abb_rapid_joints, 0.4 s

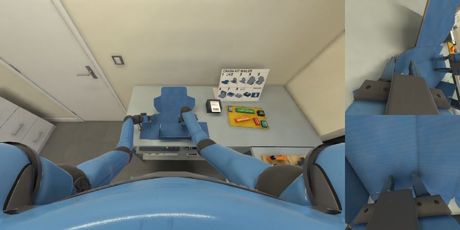R joints -15 24 53 0 -77 -77, 547 -93 15, 0 0 -100, 100 2 0, 50. L joints 13 18 52 57 -59 -52, 609 170 49, 48 -63 -61, -38 -77 51, 40. Torso joints 845. Base. Head 0 58. Camera 96 1 907, 53 0 -85, 0 -100 0
T_ROB_R: MoveAbsJ [-14.6,24.3,52.8,0.2,-77.2,-76.7], vmax, fine, tool0;
T_ROB_R: g_MoveTo 49.8;
T_ROB_L: MoveAbsJ [12.7,18.1,52.2,57.5,-59.2,-52.4], vmax, fine, tool0;
T_ROB_L: g_MoveTo 40.3;
Set_torso [845.4];
Set_base [0.0,0.0,0.0];
Set_head [0.0,58.0];

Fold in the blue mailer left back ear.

T_ROB_R: MoveAbsJ [-14.5,25.1,49.9,0.5,-75.6,-76.8], vmax, fine, tool0;
T_ROB_R: g_MoveTo 50.0;
T_ROB_L: MoveAbsJ [8.8,10.6,68.2,50.5,-58.7,-40.6], vmax, fine, tool0;
T_ROB_L: g_MoveTo 40.1;
Set_base [0.0,-0.1,0.0];
